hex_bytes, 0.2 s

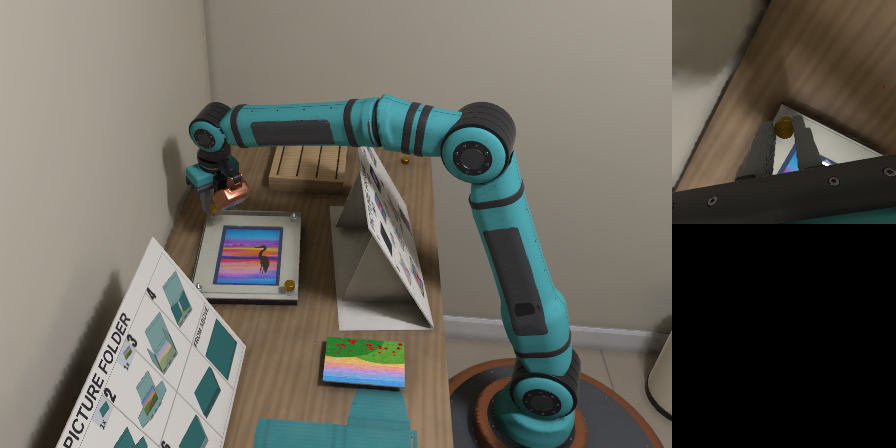R -249 935 1263, -11 99 13, 76 0 65, 21. Base. Camera 1001, 3 61 79, 100 -4 0

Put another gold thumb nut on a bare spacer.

8057FD819800800800FFF800800800
